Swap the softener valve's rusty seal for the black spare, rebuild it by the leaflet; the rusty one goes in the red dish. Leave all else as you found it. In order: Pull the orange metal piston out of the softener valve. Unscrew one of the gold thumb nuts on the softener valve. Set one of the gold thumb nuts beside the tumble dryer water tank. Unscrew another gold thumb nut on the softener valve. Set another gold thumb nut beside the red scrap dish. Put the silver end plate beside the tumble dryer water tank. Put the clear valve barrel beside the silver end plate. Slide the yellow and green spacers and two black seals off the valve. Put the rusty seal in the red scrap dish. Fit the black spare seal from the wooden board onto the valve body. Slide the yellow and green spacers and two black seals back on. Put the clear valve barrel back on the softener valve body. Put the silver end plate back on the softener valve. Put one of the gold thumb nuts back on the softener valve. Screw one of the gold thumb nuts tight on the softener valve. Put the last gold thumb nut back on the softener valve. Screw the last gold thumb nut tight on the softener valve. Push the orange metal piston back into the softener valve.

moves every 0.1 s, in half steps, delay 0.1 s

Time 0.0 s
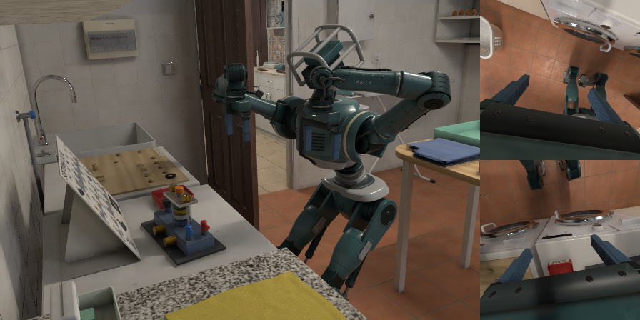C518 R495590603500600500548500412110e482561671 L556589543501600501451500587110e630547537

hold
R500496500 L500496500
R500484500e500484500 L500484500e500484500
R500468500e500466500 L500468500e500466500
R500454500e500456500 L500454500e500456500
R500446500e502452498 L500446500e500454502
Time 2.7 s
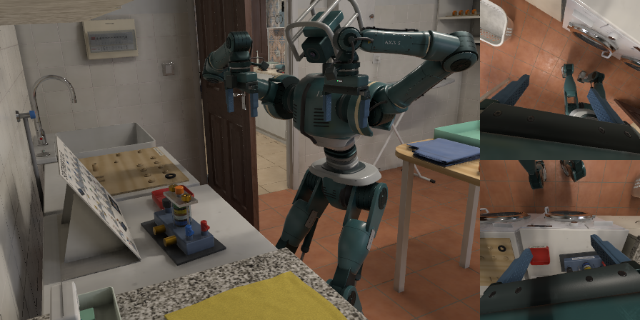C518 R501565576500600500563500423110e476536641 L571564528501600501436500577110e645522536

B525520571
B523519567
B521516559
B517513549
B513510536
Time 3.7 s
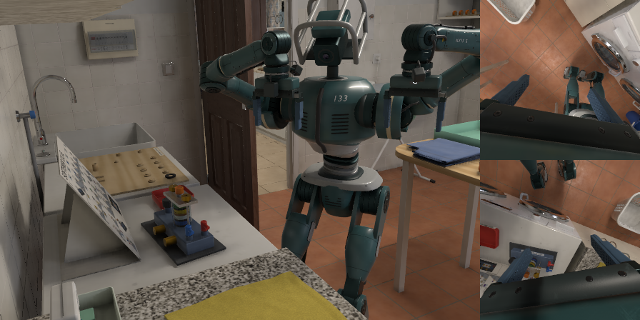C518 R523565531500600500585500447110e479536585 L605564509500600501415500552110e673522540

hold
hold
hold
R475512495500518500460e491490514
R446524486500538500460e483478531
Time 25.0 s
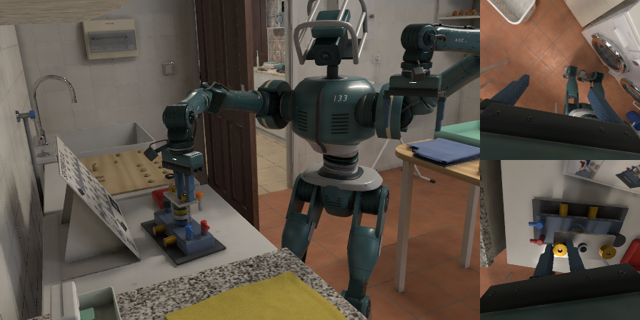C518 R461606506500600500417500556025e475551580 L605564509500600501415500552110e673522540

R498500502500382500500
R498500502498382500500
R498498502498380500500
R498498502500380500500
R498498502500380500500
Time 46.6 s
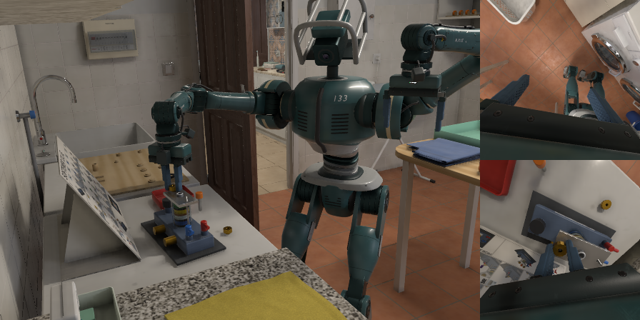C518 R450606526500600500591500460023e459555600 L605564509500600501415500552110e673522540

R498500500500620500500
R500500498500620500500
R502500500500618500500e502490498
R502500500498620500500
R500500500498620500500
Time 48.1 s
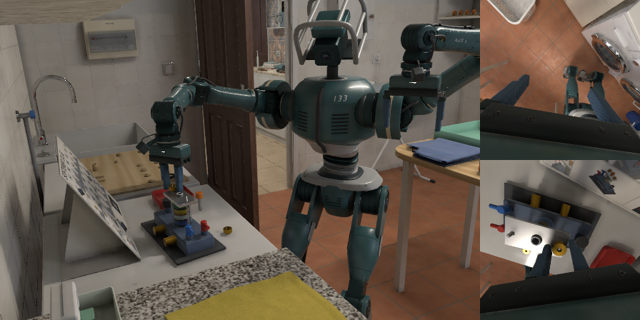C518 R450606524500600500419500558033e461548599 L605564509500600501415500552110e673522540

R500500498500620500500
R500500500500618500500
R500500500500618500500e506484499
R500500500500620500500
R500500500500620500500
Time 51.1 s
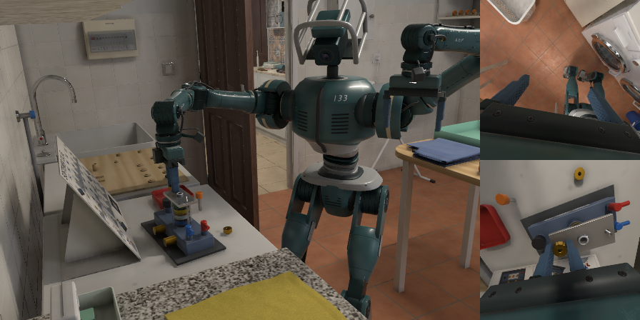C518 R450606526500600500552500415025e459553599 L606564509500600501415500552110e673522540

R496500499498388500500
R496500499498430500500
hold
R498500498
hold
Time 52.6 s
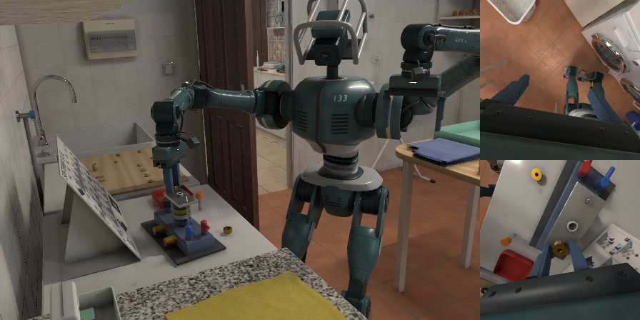C518 R450606525500600500461500408033e460552600 L605564509500600501415500552110e673522540

R500502502500618500500e502488500
R500502502500620500500
R500500500500620500500
R500498500500620500500
R500498500500618500500
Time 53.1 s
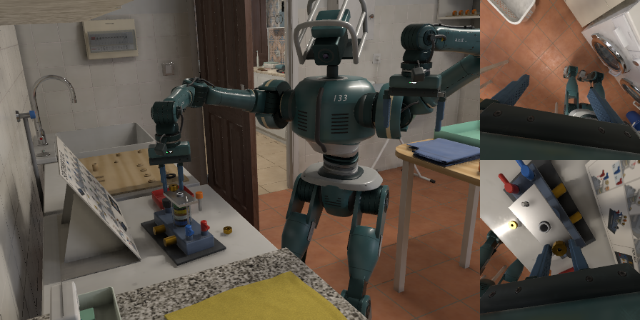C518 R450606525500600500400500495033e460550600 L605564509500600501415500552110e673522540

R500500500500618500500e506484499
R500500500500620500500
R500500498500620500500
R500502500500618500500
R500500500500618500500
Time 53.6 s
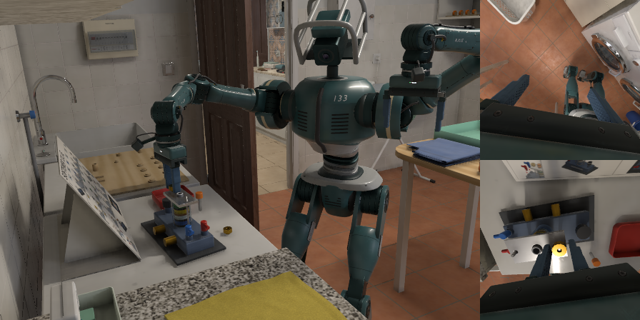C518 R450606524500600500452500588033e461547599 L605564509500600501415500552110e673522540

R500498500500620500500
R500498498500620500500
R500500500500620500500
R500500500500620500500e509484496
R500500500500602500483
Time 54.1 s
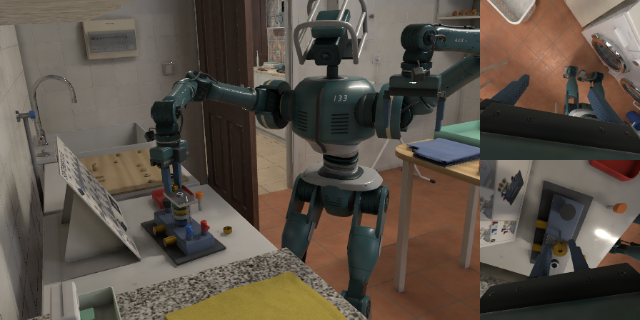C518 R449606525500600500559500581033e462544599 L605564509500600501415500552110e673522540

R502498500500518500500
R500500500500430500500
R500500500500390500500
R500500500500382500500
R500500500500380500500
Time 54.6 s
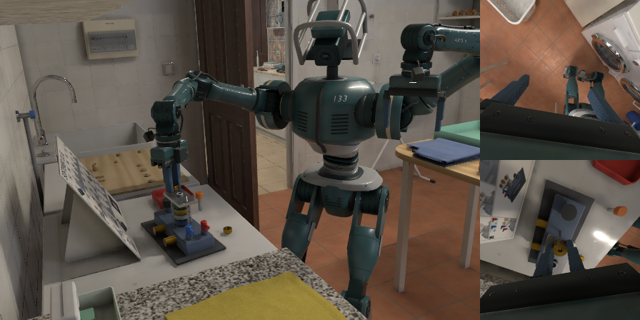C518 R449606525500600500535500594024e463544599 L605564509500600501415500552110e673522540

R500500500500380500500
R500500500500380500500e496508499
R500500500500380500500
R500500500500380500500
R500500500500380500500
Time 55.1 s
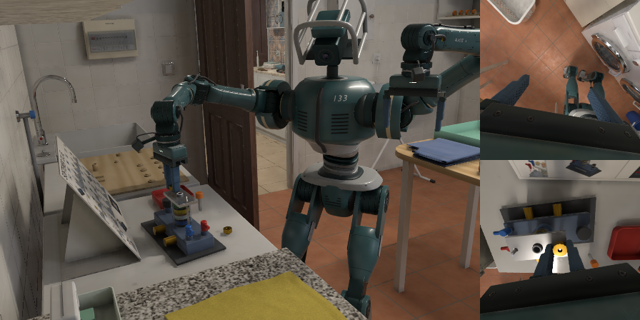C518 R450606524500600500430500571024e461547599 L605564509500600501415500552110e673522540

R500500502500382500500
R500500502500382500500e498504502
R500500502500380500500
R500500502500380500500
R500500502500380500500
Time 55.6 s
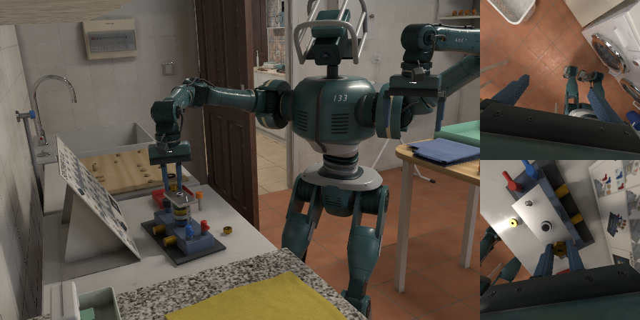C518 R451606525500600500405500468024e460549599 L605564509500600501415500552110e673522540

R500500502500380500500
R500500502500382500500
R500500502500382500500e500502502
R498500502500380500500
R498500502500380500500
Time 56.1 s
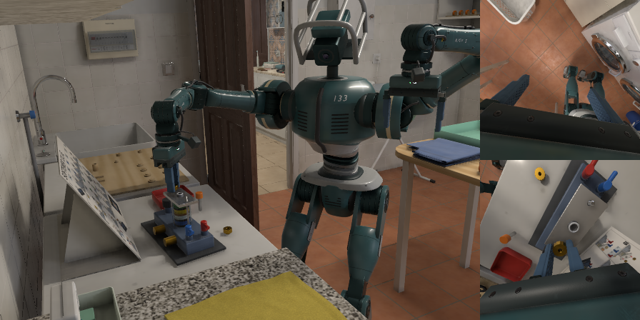C518 R450605526500600500487500401024e460552600 L605564509500600501415500552110e673522540

R498500502500380500500
R498500502500380500500
R498500502500382500500
R498500500500390500500
R498500500500430500500
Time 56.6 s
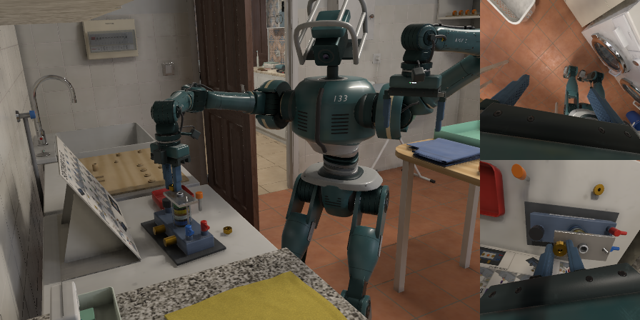C518 R450605526500600500584500445024e459554599 L605564509500600501415500552110e673522540

Re502494502
R498500500498496500500
hold
hold
R498500500500552500514
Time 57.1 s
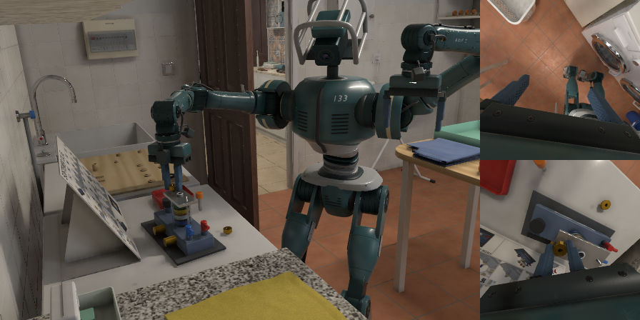C518 R449605526501600500593499464024e459554600 L605564509500600501415500552110e673522540

R498500500500602500509
R498500500500620500500
R502500498500620500500
R502500498500620500500
R500500500500618500500e502490500
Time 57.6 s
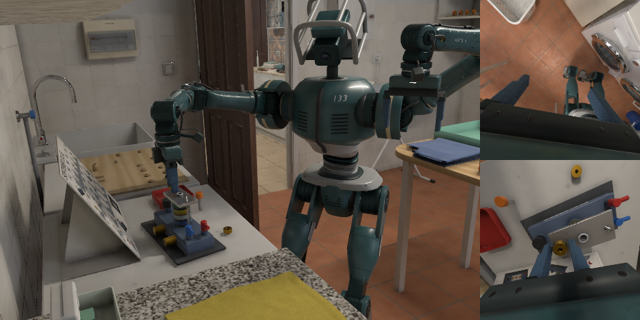C518 R450605526500600500527500404033e459553599 L605564509500600501415500552110e673522540

R500500500500618500500
R500498500500620500500
R500498500500620500500
R500500500500620500500e504488501
R500502500500620500500
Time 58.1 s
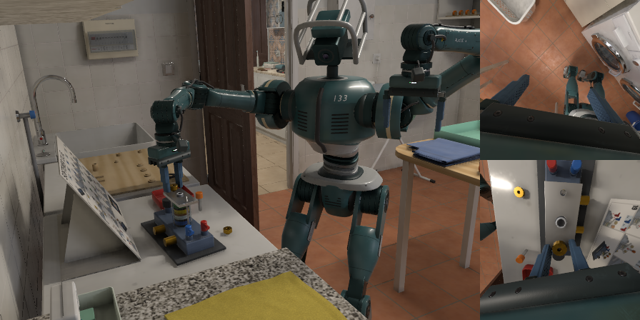C518 R450605525500600500425500434033e460551599 L605564509500600501415500552110e673522540

R500500500500618500500
R500500500500618500500
R500500500500620500500
R500500500500620500500
R500500500500618500500e504484499
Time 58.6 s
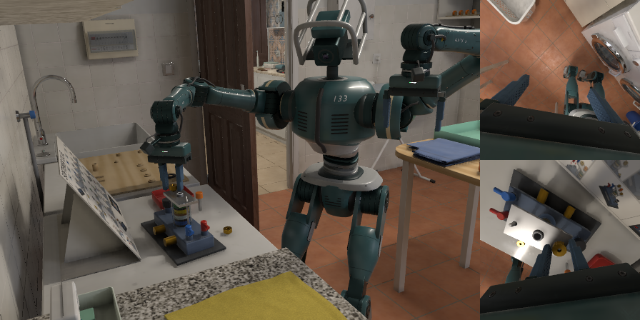C518 R450605524500600500408500539033e461549599 L605564509500600501415500552110e673522540

R500500500500618500500
R502498500500620500500
R502500500502620500500
R500500500500620500500
R500500500500620500500
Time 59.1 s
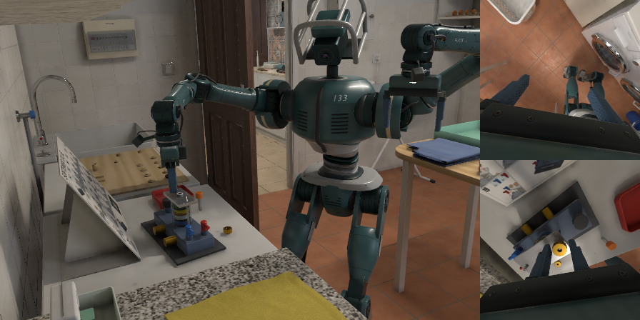C518 R449605524500600500495500600033e462546599 L605564509500600501415500552110e673522540

R500500500500620500500e509484498
R500500500500618500500
R500500500500602500483
R500500500500520500500
R500500500500430500500
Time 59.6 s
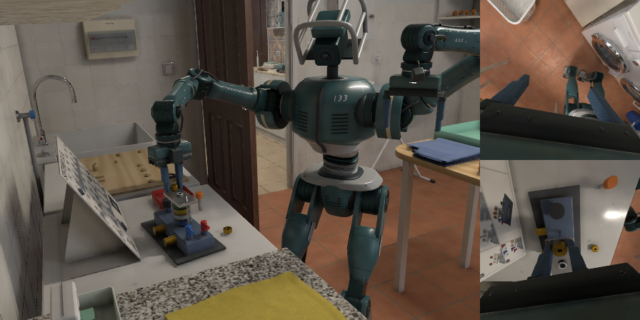C518 R449606525500600500580500560025e463543599 L605564509500600501415500552110e673522540

R500500500500388500500
R500500500500382500500
R500500500500380500500
R500500500500380500500
R500500500500380500500e498506500
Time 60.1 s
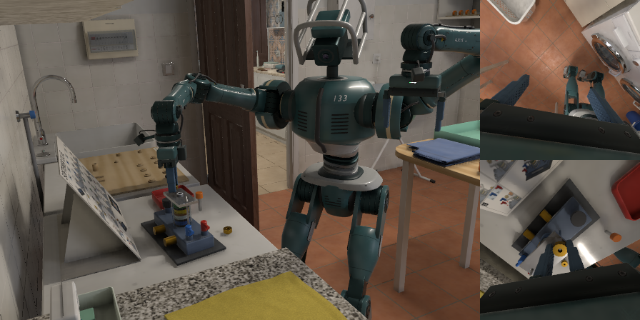C518 R449605524500600500490500599024e462546599 L605564509500600501415500552110e673522540

R500500500500380500500
R500500500500380500500
R502500500500382500500
R500500500500382500500
R500500502500380500500
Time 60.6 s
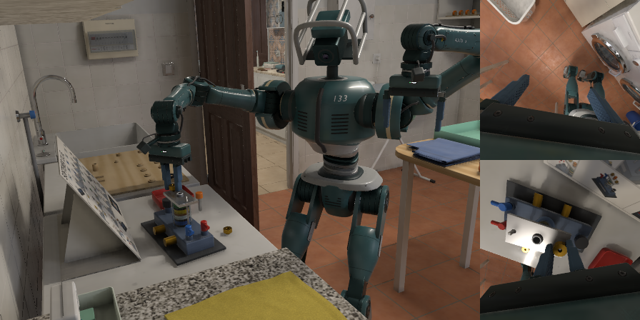C518 R450605524500600500406500534024e461548599 L605564509500600501415500552110e673522540

R500500502500380500500
R500500502500380500500e498504502
R500500502500380500500
R500498502500382500500
R500498502500382500500
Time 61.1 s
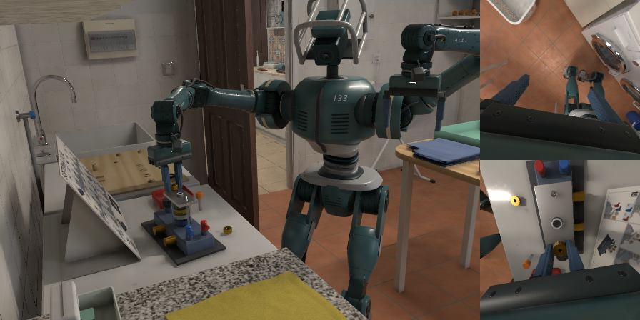C518 R451605525500600500429500430024e460551599 L605564509500600501415500552110e673522540

R500498502500380500500
R498498502500380500500e500502502
R498498500500380500500
R498498500500380500500
R498498500498382500500
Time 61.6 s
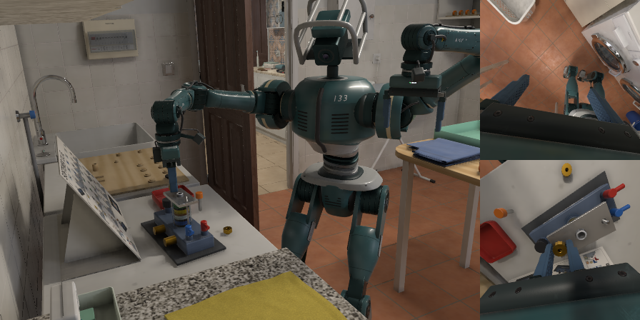C518 R450605526500600500532500405024e460552599 L605564509500600501415500552110e673522540

R498498500498382500500
R498500500500388500500
R498500500500430500500
R498500500500476500500
hold
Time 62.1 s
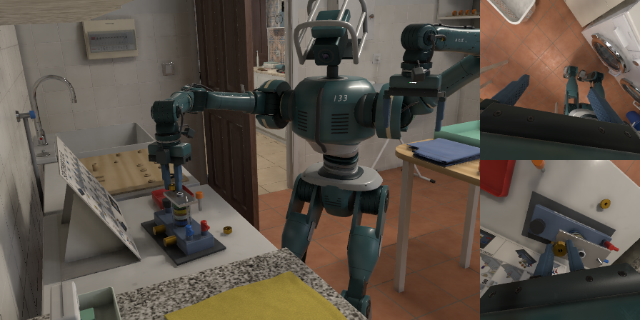C518 R449605526500600500593500463024e459555599 L605564509500600501415500552110e673522540

hold
R498500500500550500514e502492500
R498500500500600500509
R500500500500620500500
R502500498500620500500
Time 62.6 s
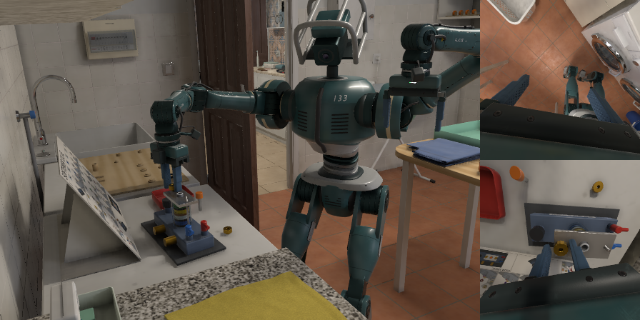C518 R449605526500600500566500425033e459554599 L605564509500600501415500552110e673522540

R502498498500620500500
R500498500500620500500e502490498
R500500502500618500500
R500500500500618500500
R500500500500620500500
